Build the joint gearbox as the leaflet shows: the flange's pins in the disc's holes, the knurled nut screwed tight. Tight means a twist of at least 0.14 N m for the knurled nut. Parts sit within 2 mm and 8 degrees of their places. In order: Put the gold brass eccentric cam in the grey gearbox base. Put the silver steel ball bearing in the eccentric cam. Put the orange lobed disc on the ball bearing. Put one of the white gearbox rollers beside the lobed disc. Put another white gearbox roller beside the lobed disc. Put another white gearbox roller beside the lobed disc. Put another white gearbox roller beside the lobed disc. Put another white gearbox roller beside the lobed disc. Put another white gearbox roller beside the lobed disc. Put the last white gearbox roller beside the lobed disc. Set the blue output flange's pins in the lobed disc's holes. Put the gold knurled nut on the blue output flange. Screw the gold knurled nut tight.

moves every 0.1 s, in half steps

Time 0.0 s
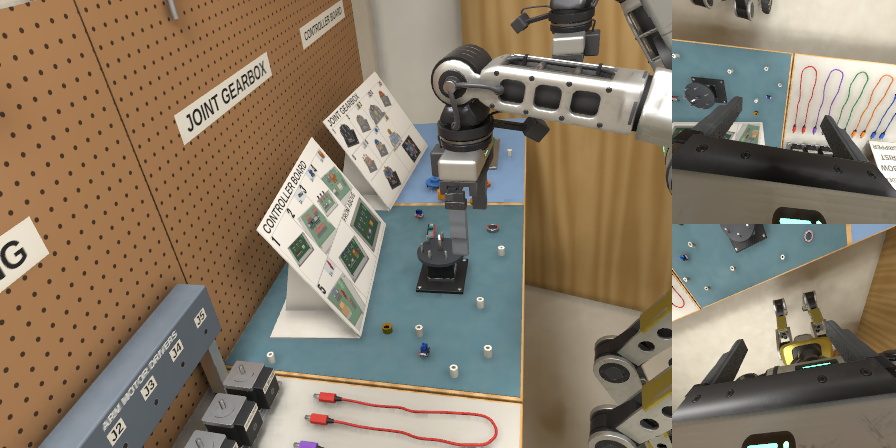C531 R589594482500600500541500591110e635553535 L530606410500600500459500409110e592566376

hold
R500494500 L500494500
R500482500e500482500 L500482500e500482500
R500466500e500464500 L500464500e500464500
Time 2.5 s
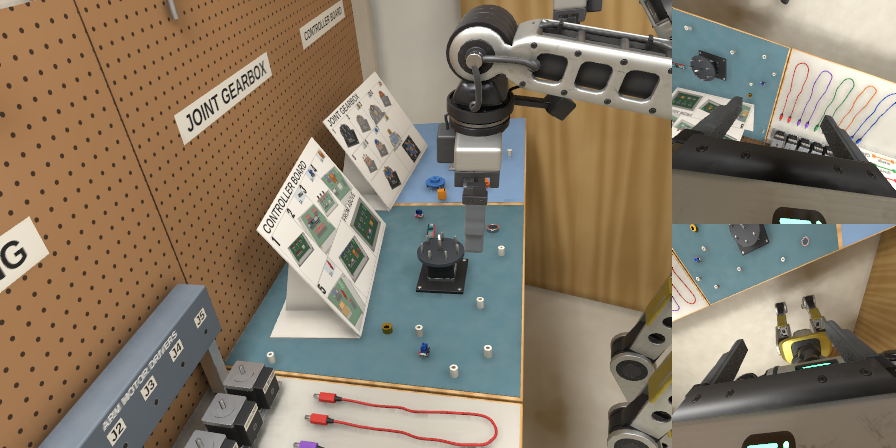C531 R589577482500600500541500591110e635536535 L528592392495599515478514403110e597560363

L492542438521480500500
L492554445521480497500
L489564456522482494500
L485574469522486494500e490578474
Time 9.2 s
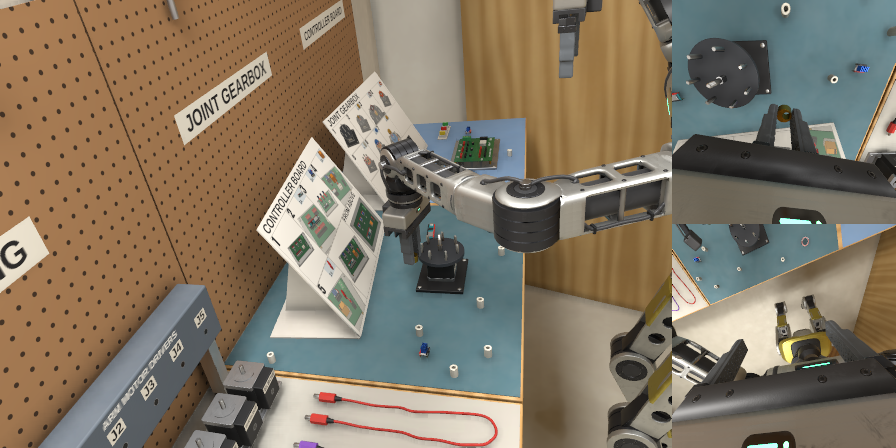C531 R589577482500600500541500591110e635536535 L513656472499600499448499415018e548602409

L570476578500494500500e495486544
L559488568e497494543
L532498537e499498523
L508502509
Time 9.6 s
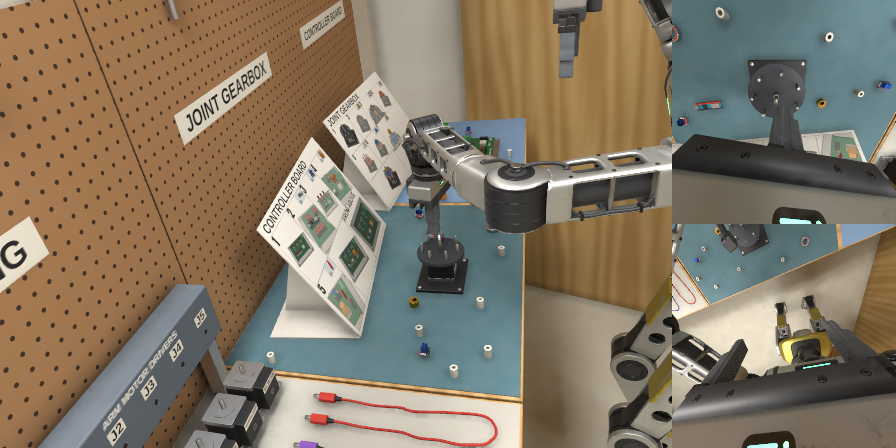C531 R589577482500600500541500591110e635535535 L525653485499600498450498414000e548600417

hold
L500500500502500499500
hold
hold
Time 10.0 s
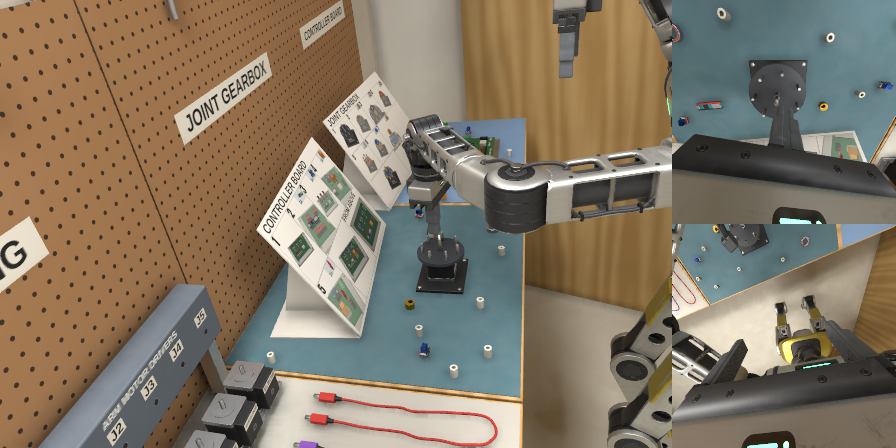C531 R589577482500600500541500591110e635536535 L525653485500600499450499413000e548600417

L474512471500510500536
L448526445500518500500
L436534433502522499500
L436538433502524499500
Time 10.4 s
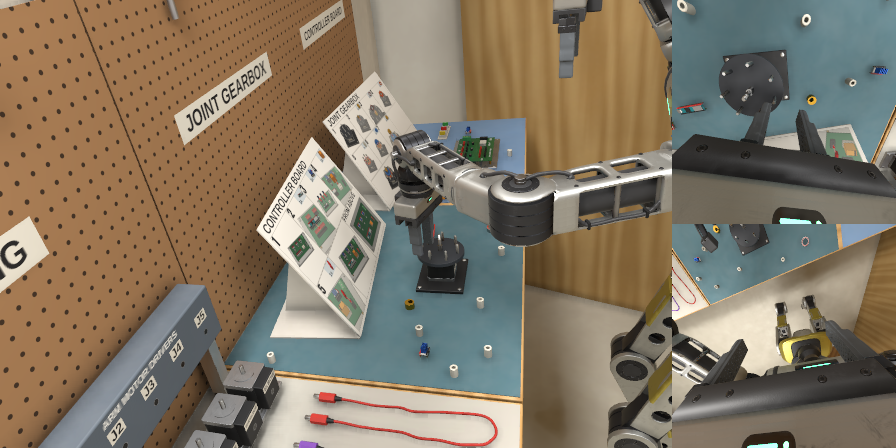C531 R588577482500600500541500591110e635536535 L516658476500600500441500420036e548603411

L441546437500522500500
L448554445500520500500
L469564465e502520495
L489566488
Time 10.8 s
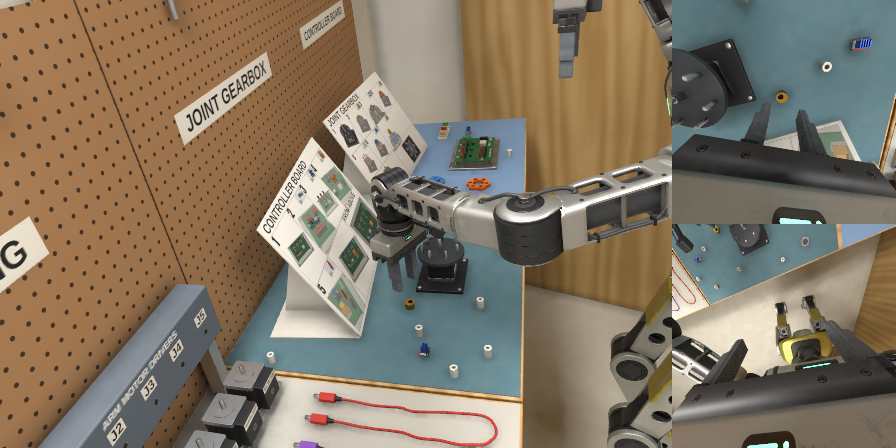C531 R589577482500600500541500591110e635535535 L506670464501600500430501428036e549608407

L500540500
L500514500
hold
hold
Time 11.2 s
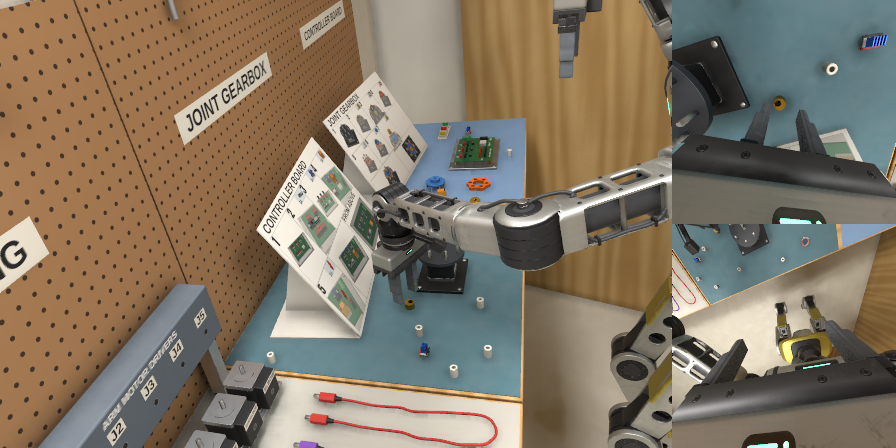C531 R589577482500600500541500591110e635535535 L505675464500600500430500428036e549610408

hold
L503504501510508510500
L504510500520514519500
L505512497525514523500
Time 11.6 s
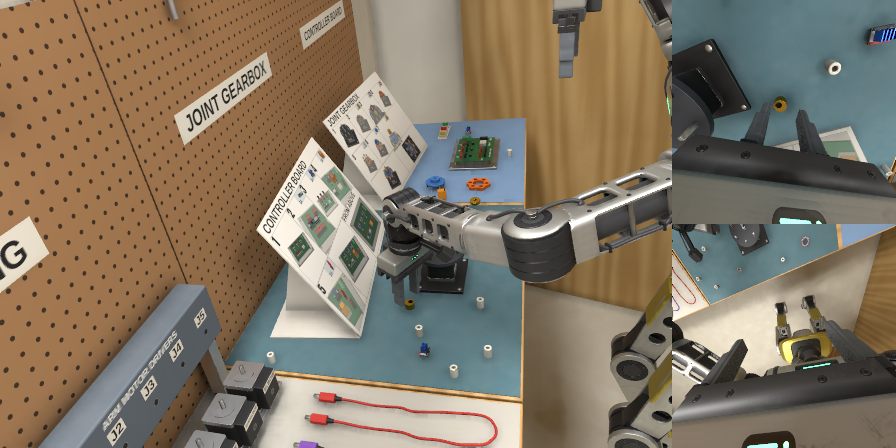C531 R589577482500600500541500591110e635535535 L506677464491599510426500433036e551610402

L502510499525516523500
L503510501525516520500
L501510502527516519500
L501510502527514519500
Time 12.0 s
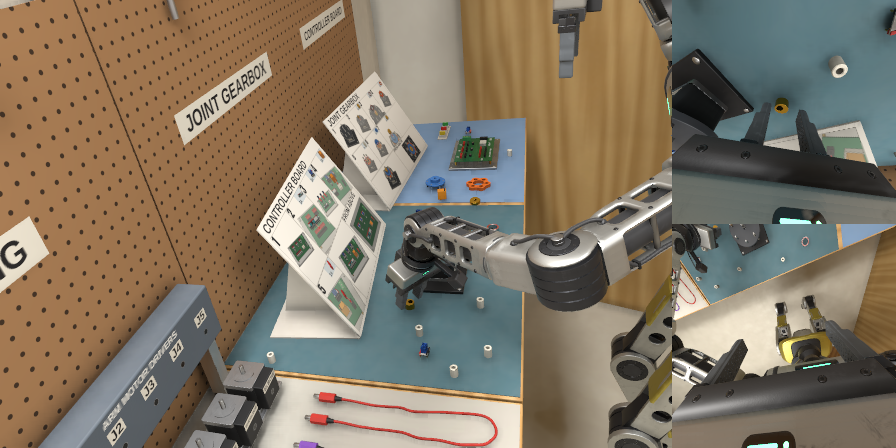C531 R589577482500600500541500591110e635535535 L506678464480594528419500441036e556613389

L500510504527514519500
L500510504529516518500
L500508504529516515500
L500508504529516515500
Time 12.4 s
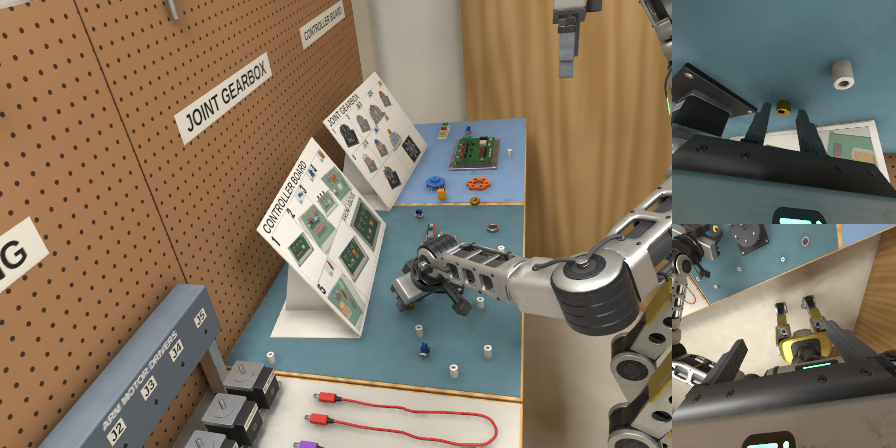C531 R589577482500600500541500591110e635535535 L506681465472582549413500451036e561616380

L499508507527514515500
L498508504517508509500
L498508501
L500506500
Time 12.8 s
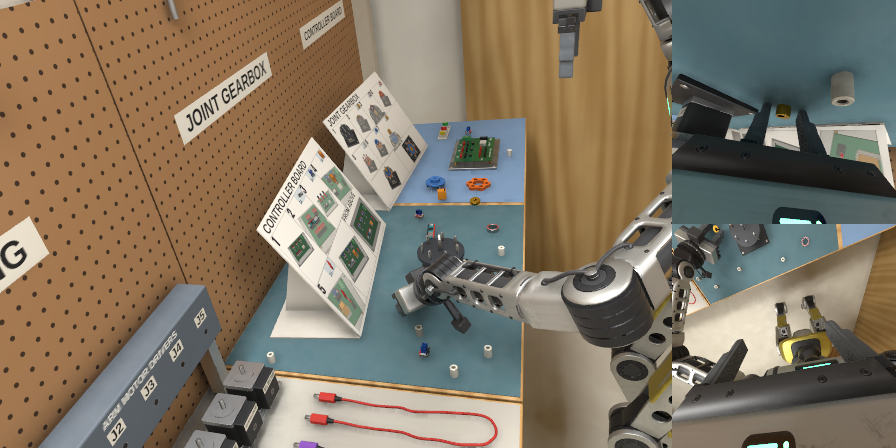C531 R589577482500600500541500591110e635535535 L506682466470573561410500457036e564619378

hold
L502502499500500500500
L502502499500500500464
hold
hold
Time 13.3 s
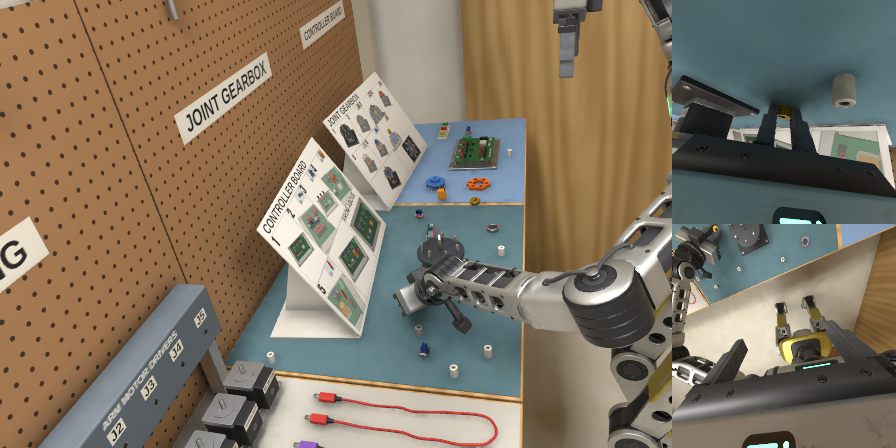C531 R589577482500600500541500591110e635535535 L506682466470573562410500457019e564619377

L498502501
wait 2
L500496500
L500490500497502499500
L500490500489510497500
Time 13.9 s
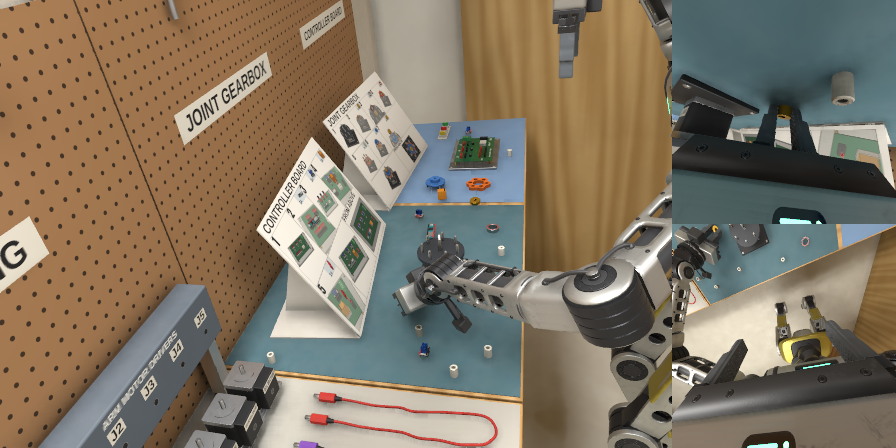C531 R588577482500600500541500591110e635535535 L506682465471574561410500457019e564618377

L502492499482520492500
L505494497476526491500
L506494494474526492500e480484525
L509494492475526493500e480482525
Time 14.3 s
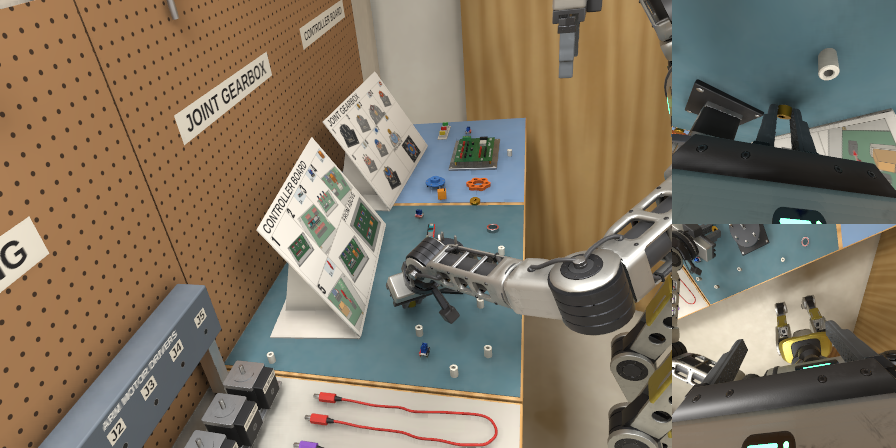C531 R588577482500600500541500591110e635535535 L507680465485584552404500473019e560616382

L510494490476526495500
L514496488475526496500
L514496488473526497500
L514496485474526499500
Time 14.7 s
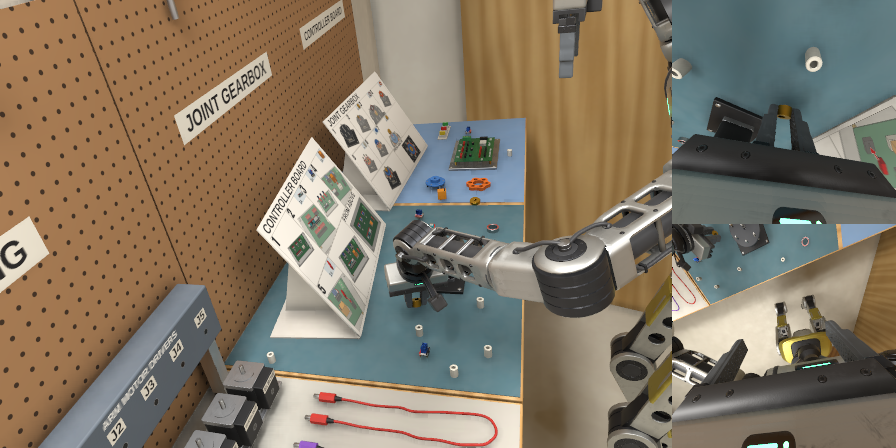C531 R589577482500600500541500591110e635536535 L510679462497593537400500493019e556613387

L516498484474526499500
L518498483473524501500
L519498485474524503500
L520498482474526503500
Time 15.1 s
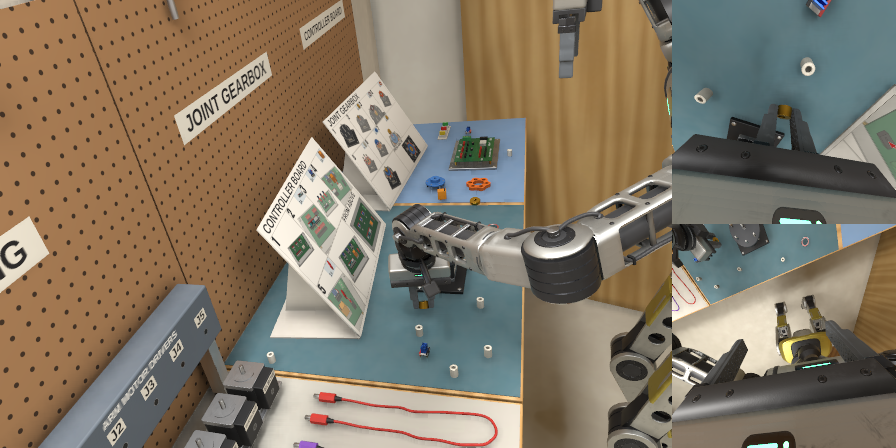C531 R589577482500600500541500591110e635536535 L514678459502598518401499512019e554611391

L520498482474526503500
L520498482473526506500
L521500481474526508500
L521500481475526509500
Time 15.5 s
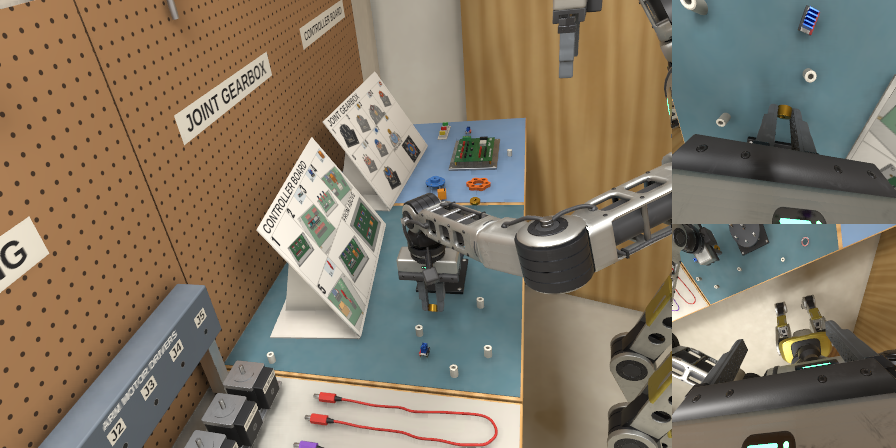C531 R589577482500600500541500591110e635536535 L518678455499600498405500532019e553609394

L521500481475526509500
L519500480478524510500e498486504
L519500480479524512500
L520502482477526513500
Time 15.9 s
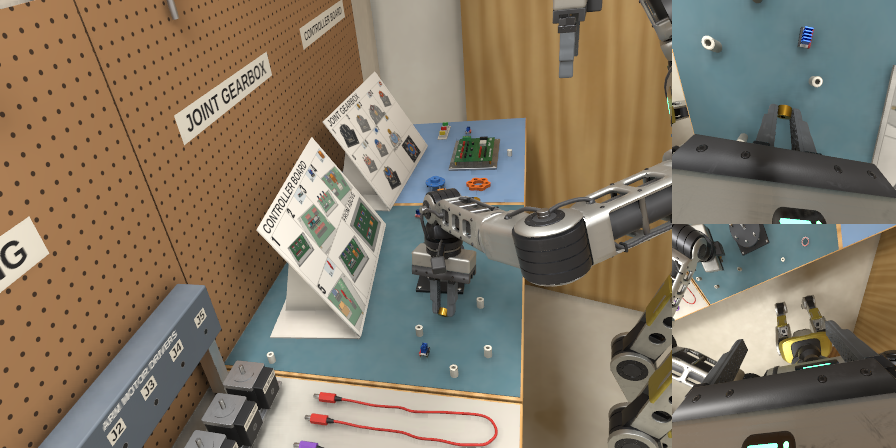C531 R589577482500600500541500591110e635535535 L523678450489598482413499549019e552607394

L520502482477526513500
L518502483478526515500
L518502483479524516500
L517504486480524518500
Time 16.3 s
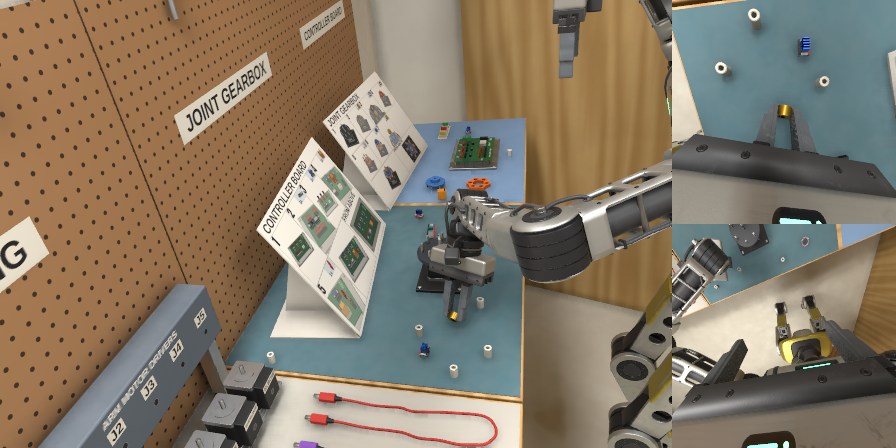C531 R589577482500600500541500591110e635535535 L526679447476593471423500564019e552606395

L514504488482526517500
L512504489482526517500
L512504489483526519500
L510506490484526521500
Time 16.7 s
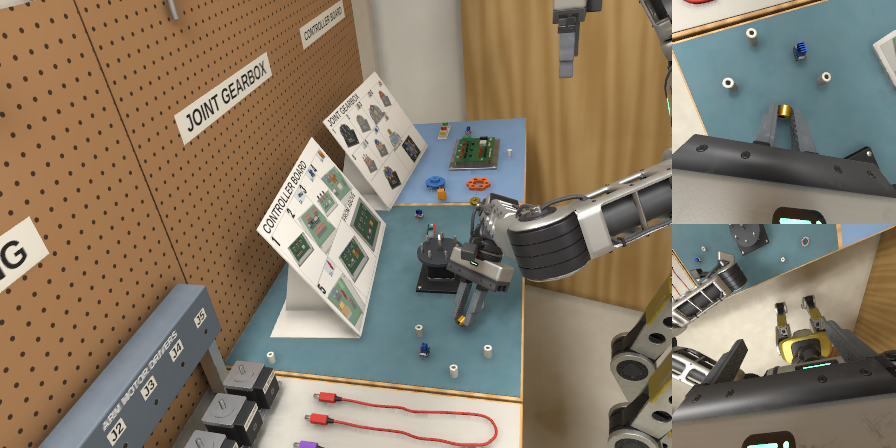C531 R589577482500600500541500591110e635535535 L529679444457584465437500578019e552607396

L507506492485524522500
L504506495485524522500
L503508498489524520500e496506514
L502508499494516513500e497502511
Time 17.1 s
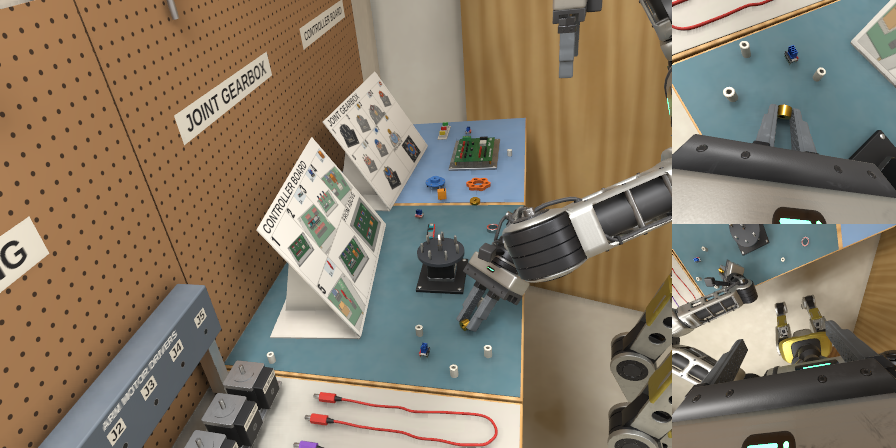C531 R589577482500600500541500591110e635535535 L531681443438571467453500588019e551609399

L500508500
hold
hold
hold
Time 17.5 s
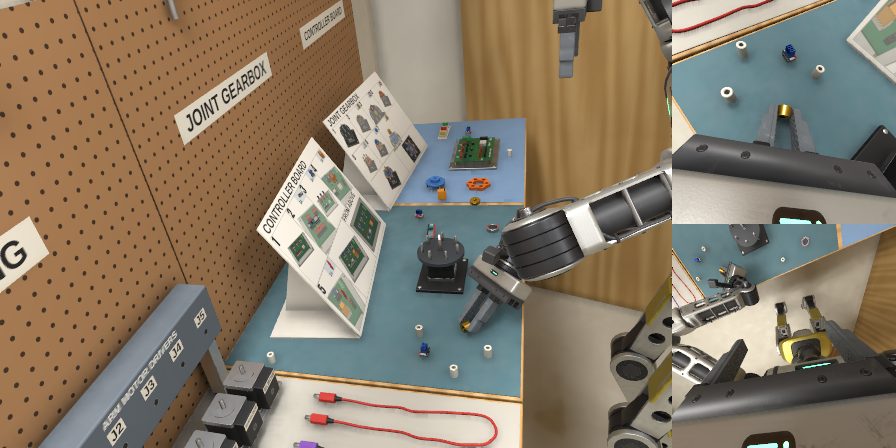C531 R589577482500600500541500591110e635536535 L531682443434568468457500590019e551609399

L500500500500500500510
L500500500500500500506
hold
hold
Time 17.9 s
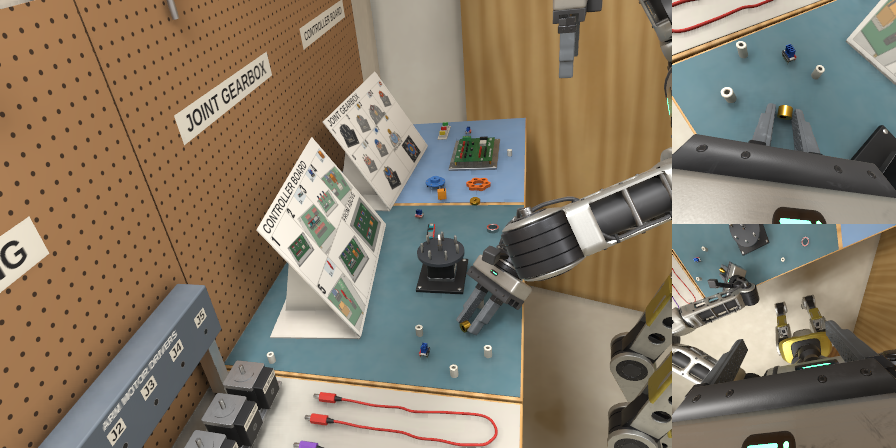C531 R589577482500600500541500591110e635536535 L531682443434568468457500590025e551609399

L500500500504500491500
L500500500510500478500
L500500500515500471500
L500500500516500468500
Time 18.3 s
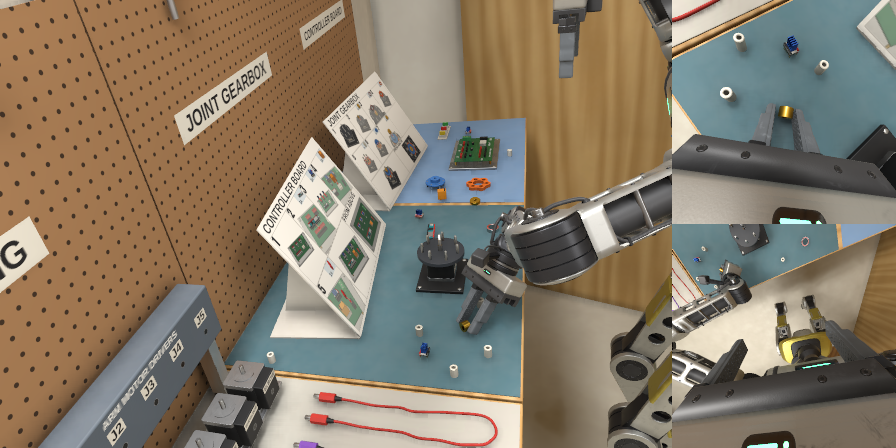C531 R589577482500600500541500591110e635536535 L531682443444578473457500590025e553606394

L500500500517500465500
L500502500517500465500
L499502498515500466500
L499502498515500466500
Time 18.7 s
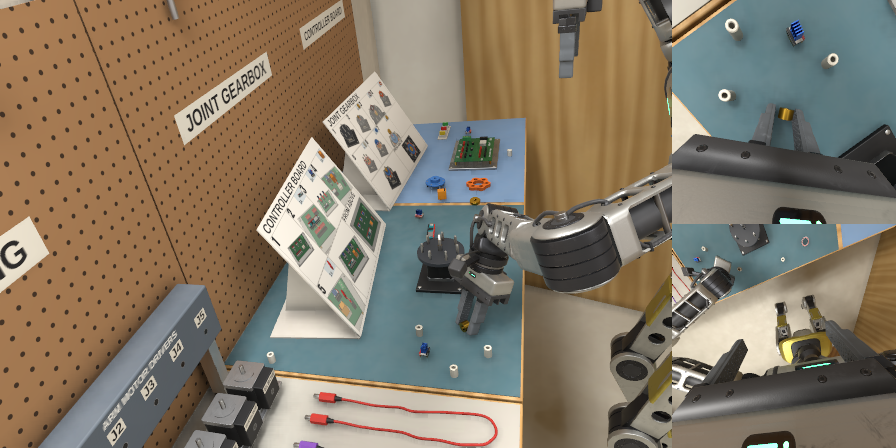C531 R589577482500600500541500591110e635536535 L531683442469594485457500590025e556604385

L500500500517500465500
L500500500518500467500
L498500501516500468500
L499502498515500466500
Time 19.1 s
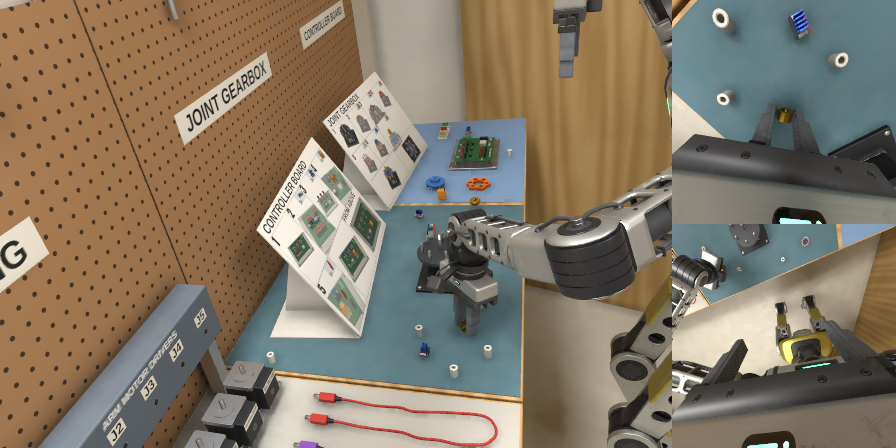C531 R589577482500600500541500591110e635536535 L531683443494600498457500590025e559603381

L500500500515500466500
L500500500517500465500
L500500500517500465500
L500498500515500466500
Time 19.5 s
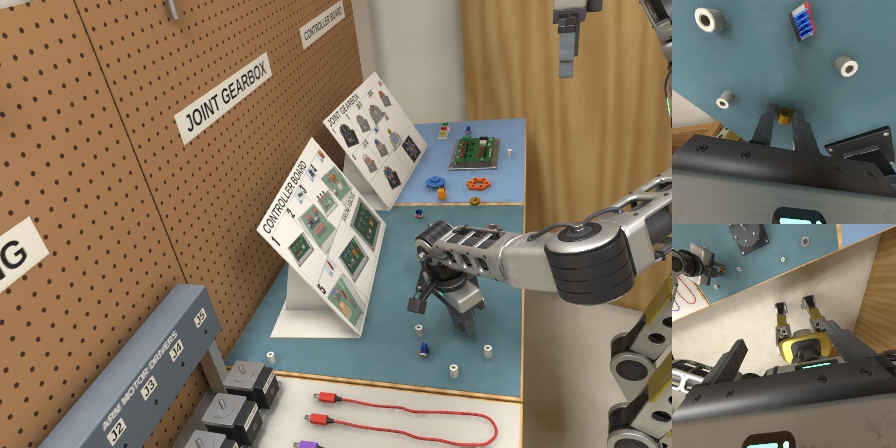C531 R589577482500600500541500591110e635536535 L531683442520597510457500590025e559605381

L502498499515500466500
L500498500516500468500
L500500500515500466500
L500500500515500466500
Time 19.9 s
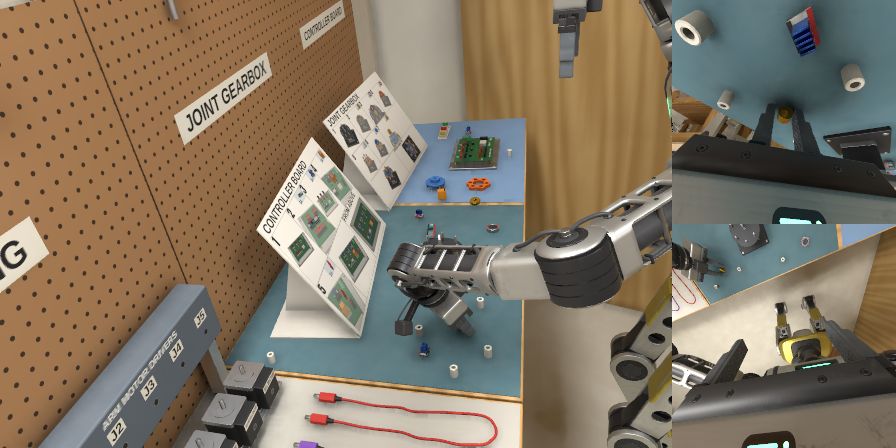C531 R589577482500600500541500591110e635536535 L531682443544587521457500590025e557609385

L500500500515500466500e487520533
L500500500516500468500
L500500500513500474500
L500500500506500487500
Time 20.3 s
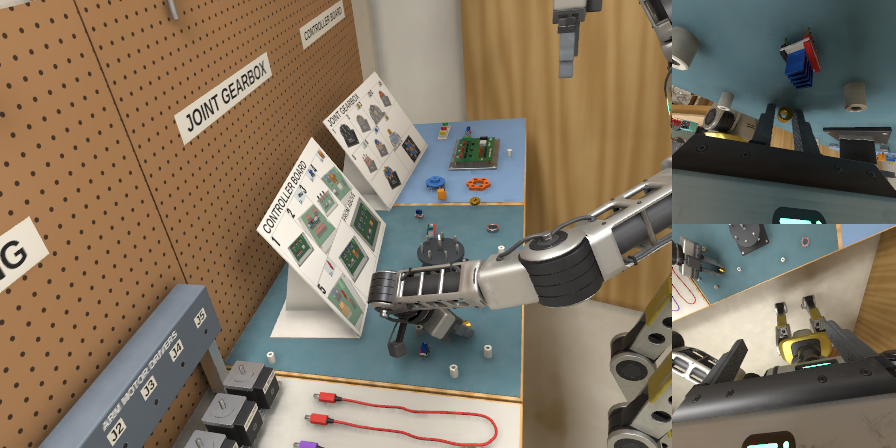C531 R589577482500600500541500591110e635536535 L531682442560574530456500590025e554614392

hold
hold
L502502499500500500475
hold
L500500500
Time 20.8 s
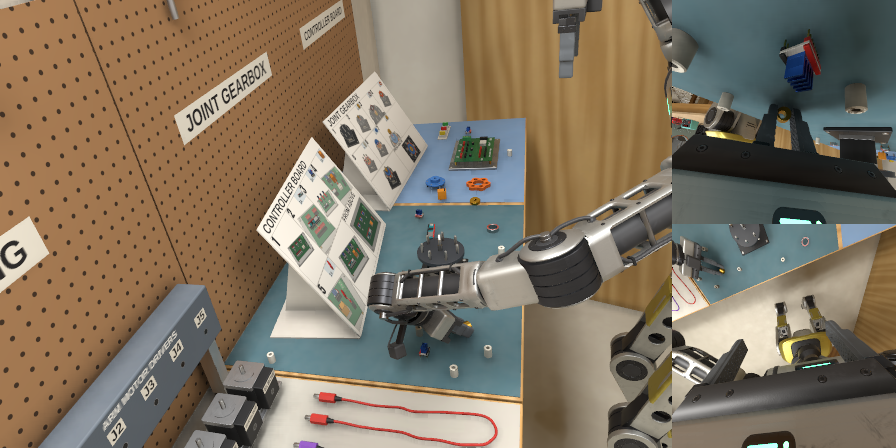C531 R589577482500600500541500591110e635536535 L531682443561573530456499590019e554614392

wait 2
L500494500
L498490501499502503500
L498490501493504516500
L500492500486506528500
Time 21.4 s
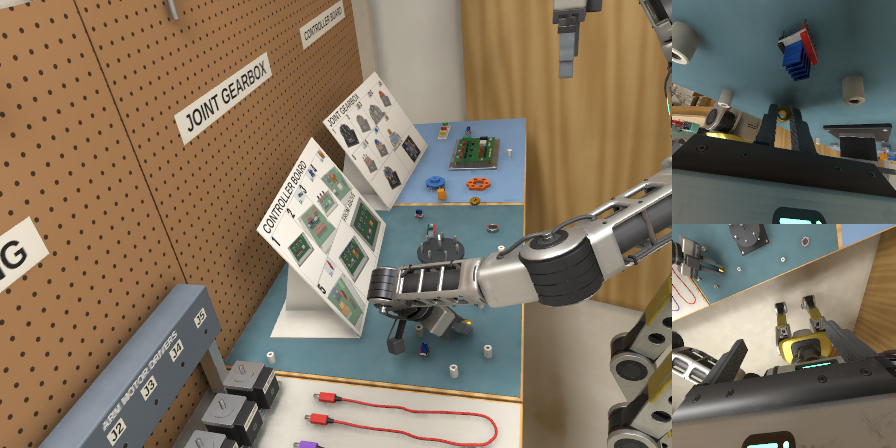C531 R588577482500600500541500591110e635536535 L530681443558576528458499591019e555613391

L500494500485508534500
L499496498487508533500
L498496501487508533500
L498496501488508535500e506470483
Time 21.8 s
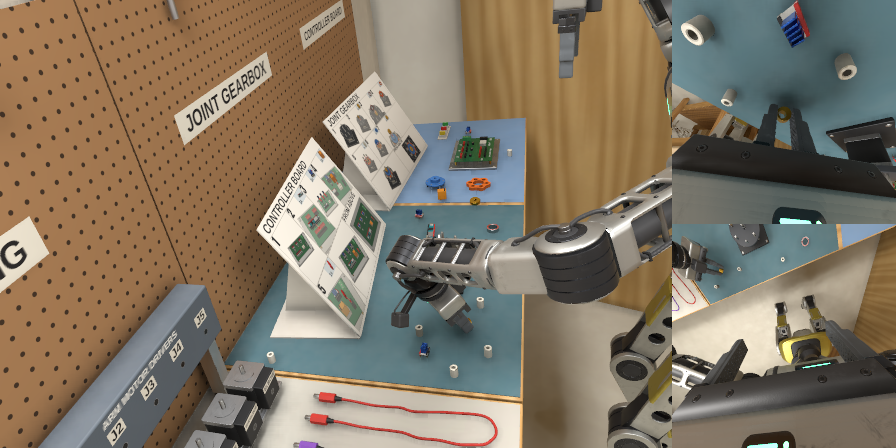C531 R589577482500600500541500591110e635536535 L530680443538591515463500593019e557607385

L500496500488508535500
L500496500488508535500
L500498500489508536500
L499498498489508536500
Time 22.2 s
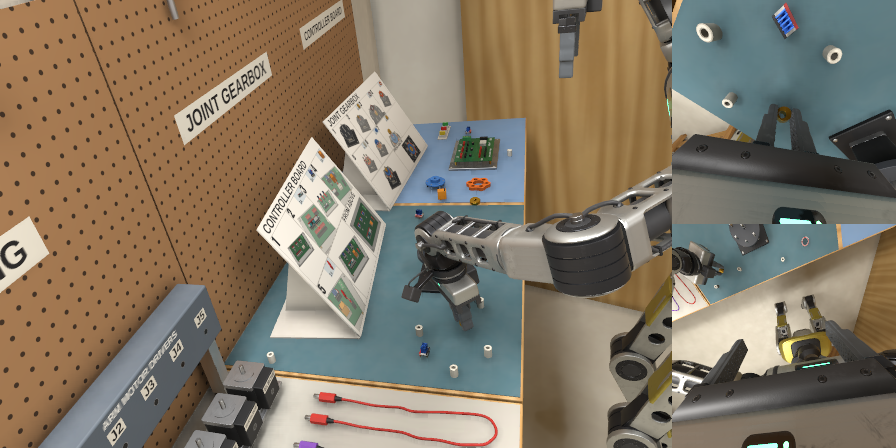C531 R589577482500600500541500591110e635536535 L530679443513599505469499595019e558602381

L500500500490508535500
L500500500490508535500
L502502499490508535500
L500502500490508535500
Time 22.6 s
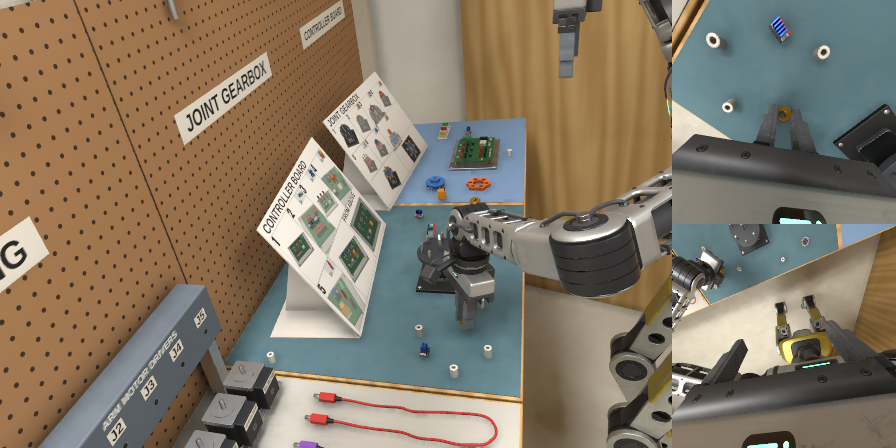C531 R589577482500600500541500591110e635536535 L530679443489599498475499597019e560601379

L499502498490508535500
L500502500491510537500
L500504500491510537500
L500504500493508536500
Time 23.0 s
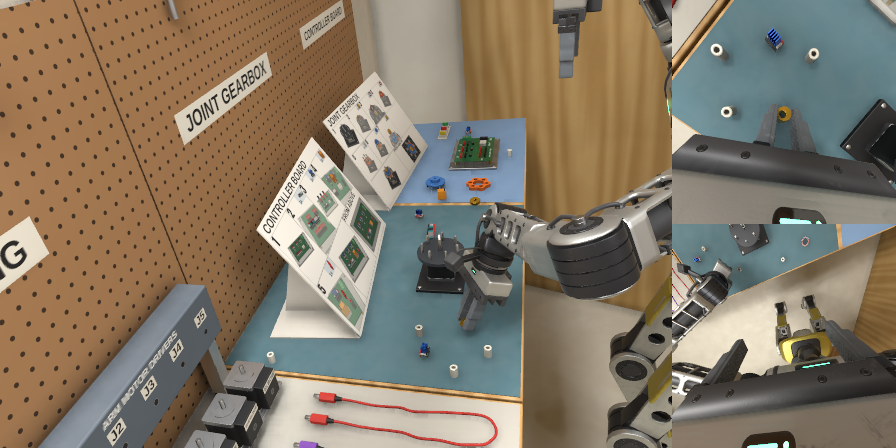C531 R589577482500600500541500591110e635536535 L530680442462592493481500598019e559603380

L500504500494508538500
L500504500494508538500
L500504500496508537500
L500506500496508534500
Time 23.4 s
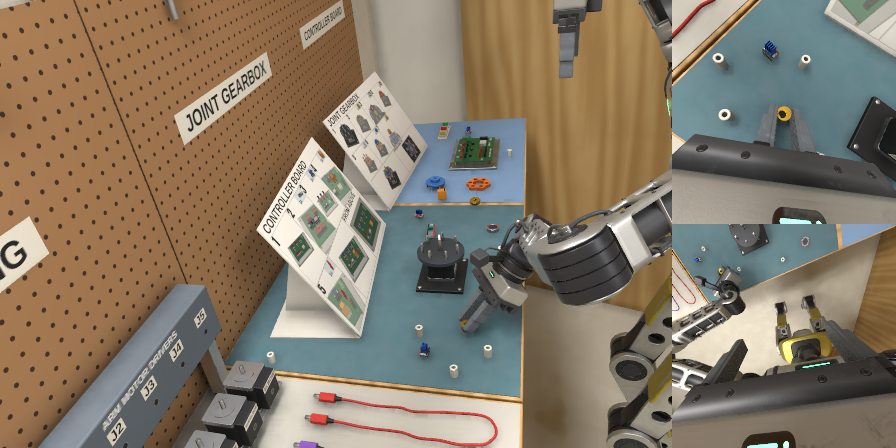C531 R589577482500600500541500591110e635536535 L530681442435575492488500599019e558607383

L501508502498506522500
L498508501
hold
L500504500500500500500
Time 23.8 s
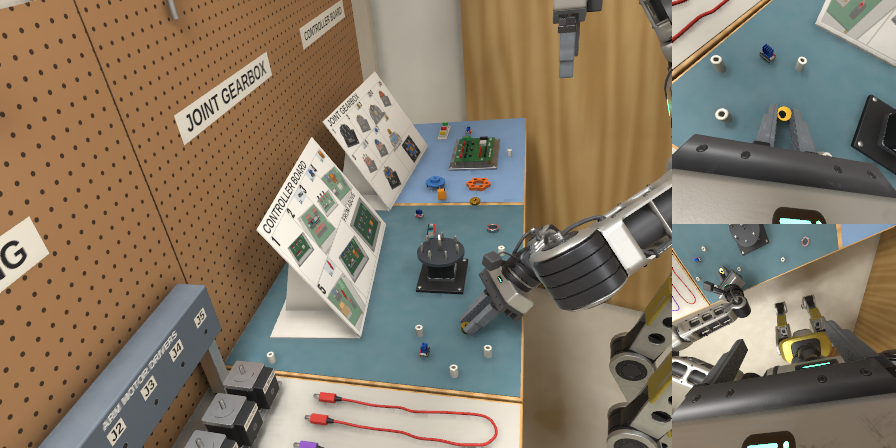C531 R589577482500600500541500591110e635536535 L530682442427568493490500600019e557610384

hold
hold
L500504500499500498517
hold
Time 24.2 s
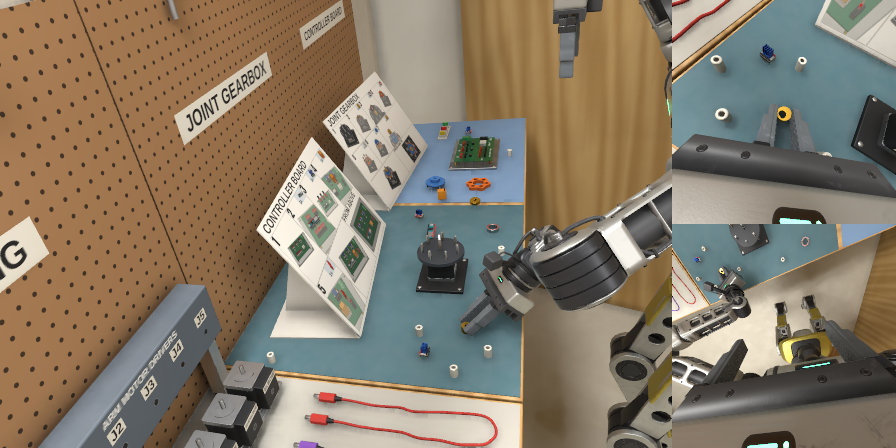C531 R589577482500600500541500591110e635536535 L531682442427568493490500600023e557610385

hold
hold
L500498500501500497500
L502494499501500486500
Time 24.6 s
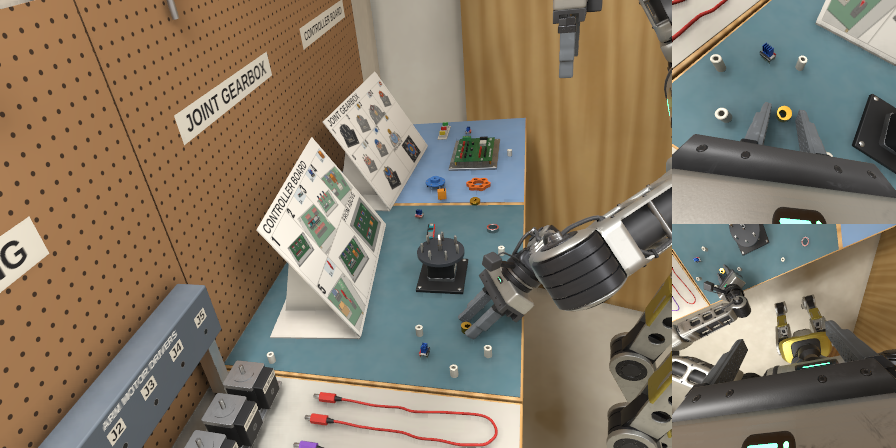C531 R589577482500600500541500591110e635536535 L531682442428569493490500600036e557610384

L504488500502500471500
L504488500503500464500
L505490502504500463500
L504490500504500463500e508470486
